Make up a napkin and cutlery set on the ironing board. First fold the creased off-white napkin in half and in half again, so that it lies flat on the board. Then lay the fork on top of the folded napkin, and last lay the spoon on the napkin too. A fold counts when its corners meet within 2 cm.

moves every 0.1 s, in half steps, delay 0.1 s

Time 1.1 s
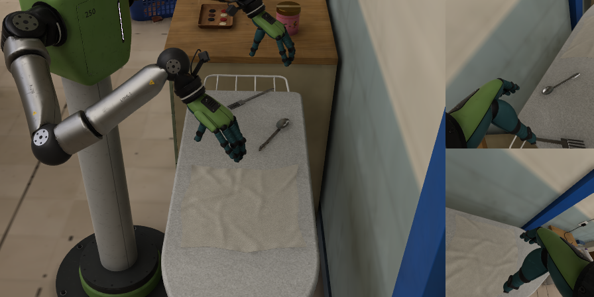C538 R493705514501600500588500452096t515488623i521606624m504606625r487607622l472604602e399697505 L529714631499600500412499548096t515512623i521394624m504394625r487393622l472396602e497697722

hold
Lm500502500
Li498500500m500519499r500511501l500502501
Li496500500m500544485r500542494l502524507
Li495500500m502555462r502564467l506554496
Lm502542456r503552448l507561468
Li498500500m502518468r502524456l505539455
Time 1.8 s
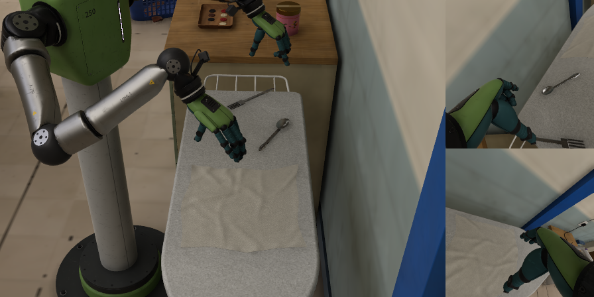C538 R493705514501600500588500452096t515488623i521606624m504606625r487607622l472604602e399697505 L529714631499600500412499548076t515512623i517395624m505447600r488449603l476437606e497697722

Ll501511465
Lm500501494r500500495l500499483
Lm500500496r500500498
Rm500498500 Lr500499496l501500497
Ri498500500m500481499r500489501l500498501
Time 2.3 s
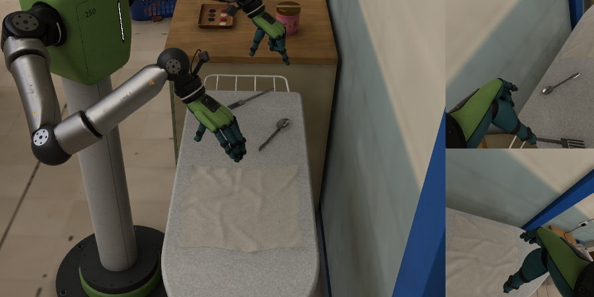C538 R493705514500600500588500452096t515488623i521606624m504606625r487607622l472604602e399697505 L529714631499600500412499548072t515512623i516395624m506456575r490461569l478461561e497697722

Ri496500500m500456485r500458494l502476507 Lr500500498
Ri495500500m502445462r502437467l506446496 Lr500500499
Rm502458456r503449447l507439468
Ri498500500m502482468r502476456l504462454
Rr501496479l502488463
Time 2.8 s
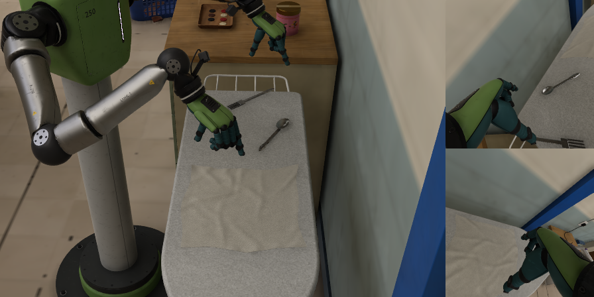C538 R493705514501600500588500452072t515488623i516604624m506545585r490540581l478542587e399697505 L529714631499600500412499548072t515512623i516395624m506456575r490460566l479461560e497697722

Rm500499494l500500483
Rt500501500m500500496r500501495l501500494
R498504497500498500500 L496502493t500499500i500501500
R494508494499494498500t500501500i500499500r500500498 L488506484t500492502i500508502m500500498r500500499l500500499
R486516487500490496500r500500499 L475510468501498502500t500498501i500502501m500500499
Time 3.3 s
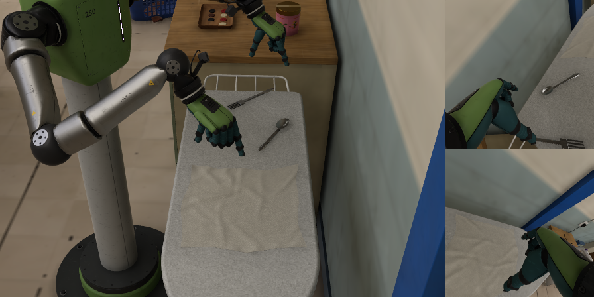C538 R493706514501600500588500453071t515489623i516605624m506544575r490540567l479539559e398697505 L529714630499600500412499548070t515511623i516396624m506456575r490460566l479461560e497698722

R479524480502484495500t500503501i500496501 L463516452t500496501i500505501
R473532472502478495500t500501500i499500500 L452522435501498502500t500489502i500511502r500500499
R469538469501472493500t500502501i500498501 L445526423502496503500t500496500i500504500m500500501r500500501
R467542466500470491500t500499500i500501500 L439526417502496503500t500497500i500503500l500500501
R466542464500472491500t500501501i500497501 L438526416502498503500t500499499i500500499r500500501
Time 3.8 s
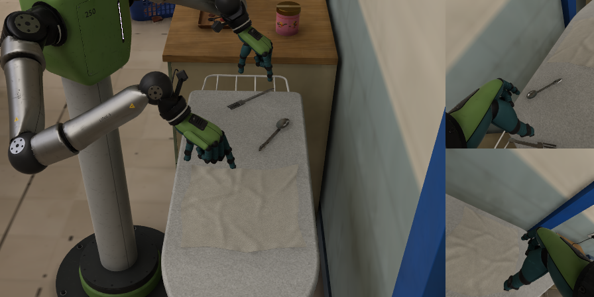C538 R486714508506600501596495471068t515490624i515603625m506544575r490540566l479539559e385701503 L517720615497600501411497546055t515501625i516406626m506456574r490460566l479461559e502706706

R464542465500472491500t500501500i500499500 L436528417502498503500t500497500i500503500e515514404
R466542464501470490500t500501500 L438528416502496503500t500496500i500504500e521486412
R466544464502470492500t500501500 L438526416500496504500t500492500i500504500e525468414
R466542464501472493500i500500501 L438526416500498504500t500491500i500504500e521462412
R466542464500472491500 L437528418502498503500t500490500i500508500e518458409
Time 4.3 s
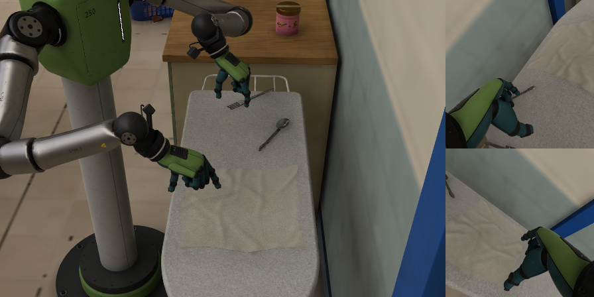C538 R477725498513599503599487498067t515491624i515602625m506544575r490540566l479539559e367704502 L499727592494600503410493543047t515496625i516410626m506456574r490460566l478461560e507707680

R466542464500470491500i500498500 L437528418502496503500t500496500i500506500m500500499r500500499l501500499e506466405
R466544464500470491500t500503501i500496501 L438526416500496504500t500488499i500515499m500500497r500500497l501500497e495478402
R466542464500472491500t500507502i500493502m500500498r500500498l500501499 L438526416500498504500t500499500i500502500m501500500r500499500l501500500e486478402
R467542466501472493500t500502500i500502499m500500499r500500499l500501500 L440528419502498503500t500498500i500504500m500500501r500500501l500500501e476490405
R468544468501472493500t500505501i500499500m500500498r500500499l500500499 L442530422502496503500t500498500i500502500e472488410
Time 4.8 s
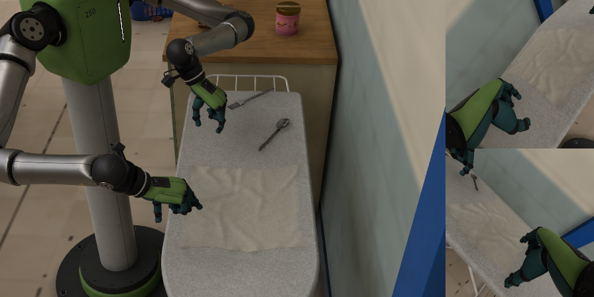C538 R468736488520598507595479524059t515496625i515594627m506544574r490540565l479539559e358706503 L482735570491600504409490541031t515485625i516422626m506456573r490460565l479461559e507699654

R475548473501476493500t500509501i500494501m500500497r500500497l500500497 L451536434t500497500e473488428
R483554478499480494500t500497499i500504499m500500501r500500501l500500501 L464542445499498503500t500499500i500501500e474502446
R493554483500486496500 L480548465t500494499i500507499m500500499r500500499l500500499
R500554491r500500502l500500502 L495550482t500498500i499500500m500500501l501500500
R503544498500498500500r500500501 L501542493t500496499i500504499m500501500
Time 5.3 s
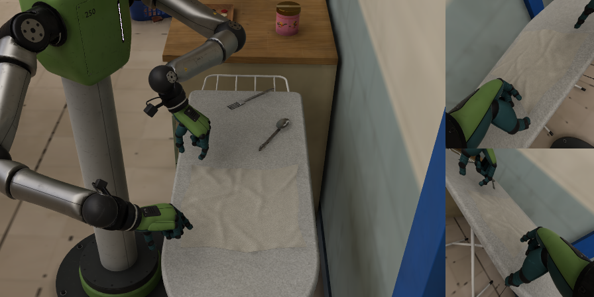C538 R463750482524596511588474540061t515496625i515599626m506544574r490540566l479539559e359711505 L472746555489599505409487539025t515481624i516427625m506456574r490460566l479461559e500699636

R504530500 L503530498t500501500i500497500m500500501l500500501
R503518501t500499500 L503518501i500498500
hold
hold
hold
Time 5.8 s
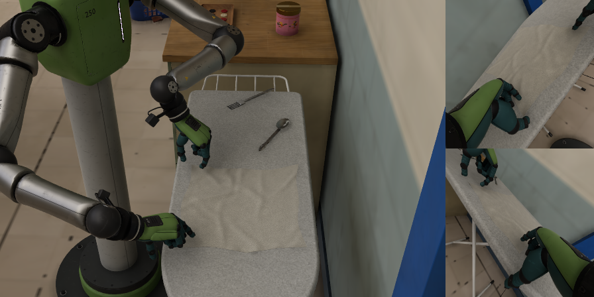C538 R464756482524597511587474541064t515493624i515600625m506544574r490540566l478539559e361714507 L473751555489599505409488539025t515481624i515425625m506456575r490460566l478461560e499702637

R502504499 L500504500
R502510499 L500512500
R500512500 L500514500
R500512500 L500514500
R500510500 L500512500
R500510500 L500510500
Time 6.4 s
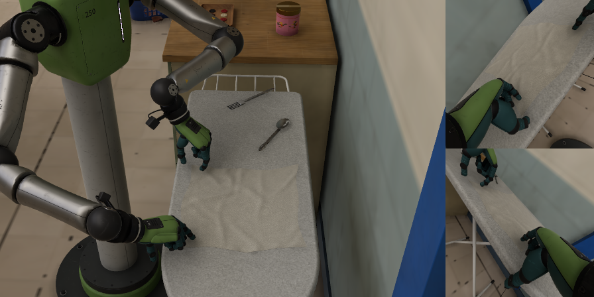C538 R464758482524597511588474541064t515493624i515600625m506544574r490540566l478539559e362715507 L473754555489599505409488539026t515481624i515425625m506456575r490460566l478461560e498704637

R500508500 L500506500
R500506500 L500506500
R500508500
L500504500
Ri499498501
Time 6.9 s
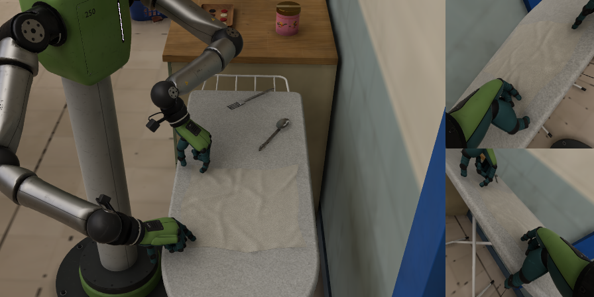C538 R464760482524596511587473541065t515493624i515601625m506544574r490540566l478539559e362716508 L473756555489599505409488539025t515481624i515425625m506456575r490460566l478461560e498704637

hold
hold
R496506500 L496504500i499499501
R487506501i500497501 L488506500
R476508502 L476506502
R466508501 L464508502
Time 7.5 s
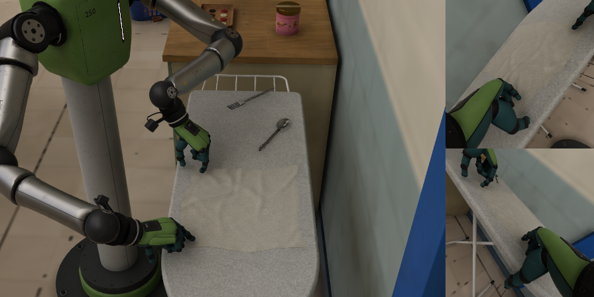C538 R462760482524596511587473541066t515493624i514603624m506544574r490540566l478539559e361716508 L472755555489599504408489538027t515481624i514422626m506456575r490460566l478461560e498705637

R460506502i501494502 L460508502
R457508501i501493502 L460508502i502505500
R458508503i501492502 L458508503i502506499
R457508501i502491502 L457508501i502507499
R463508500i502490502 L462506501i501507499
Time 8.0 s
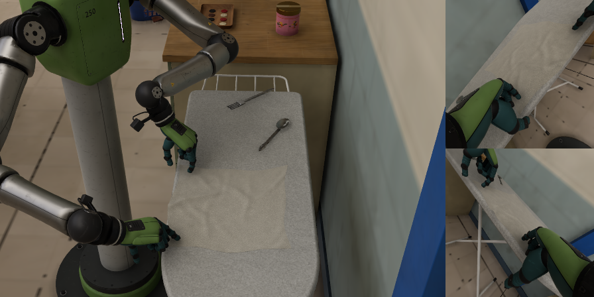C538 R453760483525596511587473540066t515493624i514603624m506544574r490540566l478539559e351714508 L462755555490599504408489538027t515481624i515423625m506456575r490460566l478461560e494707634

R470510501 L471506502i501505500
R480510502i502490503 L482506501
Ri502489503
Lr500500501
Ri502487504
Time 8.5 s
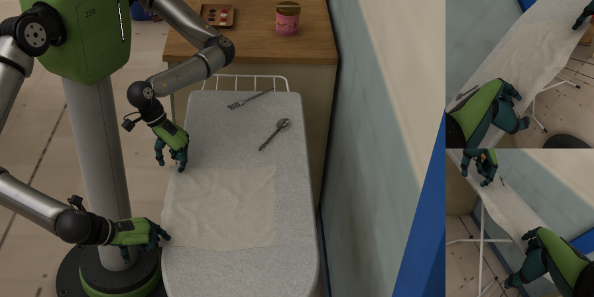C538 R448760483525596511587472540066t515493624i514604624m506544574r490540566l478539559e346713509 L457756555490599504408489538025t515481624i515426625m506456575r490460566l478461560e492708631

Ri502486504
Li500502500
Ri502486503 Ll500500499
Ri502486503
R497512502499498503500t500503501i501494502 L497506502501500497500
